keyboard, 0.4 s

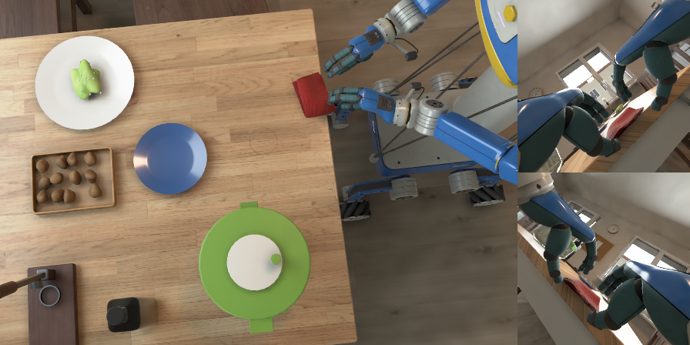R 193 1380 555, -66 64 -40, -54 -77 -34, 44, tips 15 17 124, 21 76 126, 4 76 125. L 199 1379 473, -76 64 13, 63 77 -11, 45, tips 15 -17 125, 21 -76 125, 4 -76 125. Base. Camera 2160, 0 98 21, 100 0 0

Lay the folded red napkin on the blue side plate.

R> f1 w2 x1 L> a14 f24 q2 x1
